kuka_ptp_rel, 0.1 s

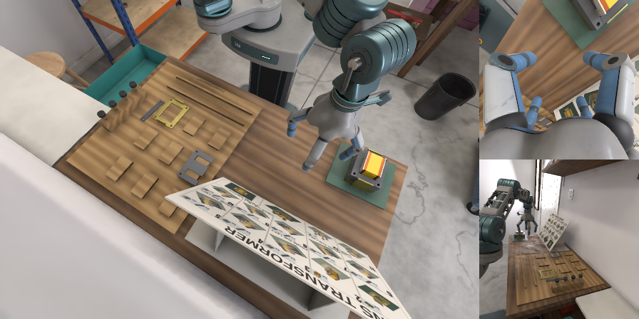R joints 29 -93 45 63 1 72 61, 425 363 130, 1 1 -100, 100 4 1, 114, tips 0 -66 158, 68 0 157, 0 67 158, -68 0 158. Torso joints 592. Base. Camera 758 335 617, -37 -21 -91, -51 86 1

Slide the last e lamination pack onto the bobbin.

PTP_REL {A1 2.87, A2 -0.18, A3 -1.08, A4 2.17, A5 -0.05, A6 -1.09, A7 -2.64}
GRIP(93.5)
SET_thumb({thumb_x 0.0, thumb_y 4.1, thumb_z -0.1})
SET_index({index_x -3.6, index_y 0.0, index_z 0.0})
SET_middle({middle_x 0.0, middle_y -4.7, middle_z 0.0})
SET_ring({ring_x 3.7, ring_y 0.0, ring_z 0.0})
